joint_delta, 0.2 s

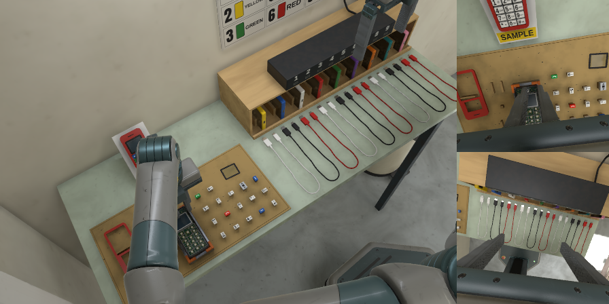R joints 115 29 -86 106 -65 98 -100, 514 -94 275, 0 0 -100, 0 -100 0, 128. L joints 97 68 -100 101 -89 86 28, 561 474 40, 0 0 -100, -9 -100 0, 22. Torso joints 656. Base. Camera 155 559 904, 46 -27 -85, -60 -80 -7

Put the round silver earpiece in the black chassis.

R501501501502501500501500 L510495507521507514595501 B500500500
